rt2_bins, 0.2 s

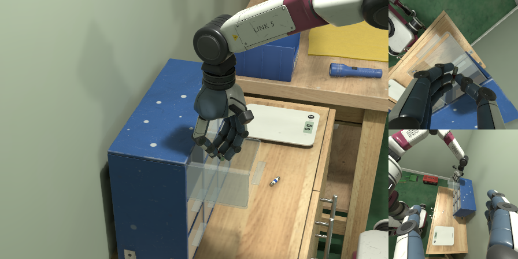R 441 -153 711, 13 81 -57, 94 7 32, 126, tips 0 -75 145, 23 74 147, 0 74 147, -23 74 147. L 568 350 304, -1 0 -100, 71 70 -1, 4, tips 0 13 144, 23 -8 146, 0 -9 146, -23 -7 146. Camera 325 1346 1040, 23 -80 -56, -96 -27 -1

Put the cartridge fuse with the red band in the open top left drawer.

0 128 128 128 128 128 128 0 128 128 128 128 128 128 128 128 128 128 128 128 128 128 106 128 128 128 255 128 128 128 128 128 128 128 128 128 128 128 128
